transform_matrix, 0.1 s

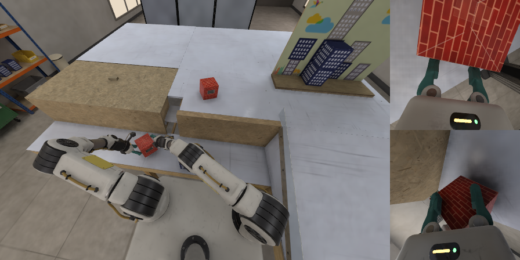R 443 360 80, 38 72 -58, -41 -44 -80, 55. L 354 451 78, 27 -33 -90, -67 -73 7, 56. Camera 15 15 857, 58 8 -81, 15 -99 0
right matrix: 0.831 -0.406 0.381 0.443 -0.543 -0.436 0.718 0.360 -0.126 -0.803 -0.582 0.080; gripper: 0.055
left matrix: 0.687 -0.675 0.270 0.354 -0.590 -0.735 -0.334 0.451 0.424 0.070 -0.903 0.078; gripper: 0.056

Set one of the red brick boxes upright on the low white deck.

right matrix: 0.838 -0.399 0.373 0.439 -0.531 -0.435 0.728 0.365 -0.128 -0.807 -0.576 0.065
left matrix: 0.684 -0.674 0.277 0.358 -0.588 -0.735 -0.337 0.447 0.431 0.067 -0.900 0.063; gripper: 0.055
